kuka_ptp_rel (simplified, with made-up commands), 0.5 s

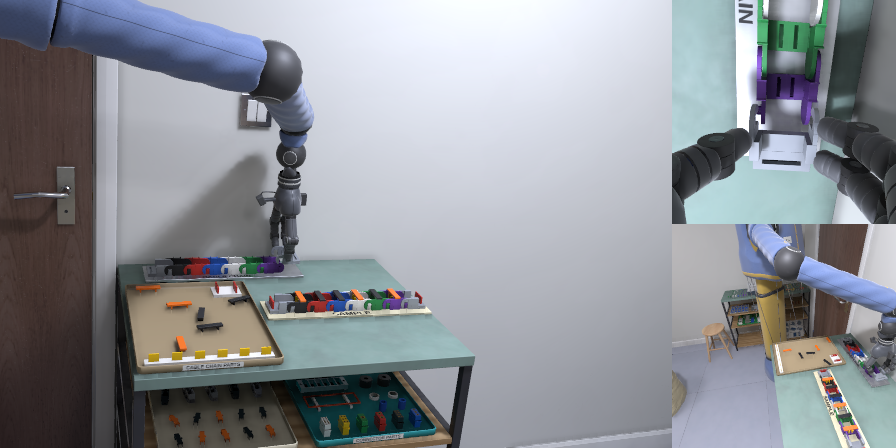R joints 78 34 -100 64 -64 -2 71, 943 -318 74, 10 6 -99, 64 76 11, 52, tips 0 -39 176, 15 36 178, -15 36 178. Torso joints 906. Base. Camera -618 -1371 717, 83 48 -29, 52 -85 10

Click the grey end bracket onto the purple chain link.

PTP_REL {A1 0.57, A2 -4.59, A3 -1.87, A4 -5.66, A5 -4.11, A6 0.31, A7 -0.32}
GRIP(37.7)
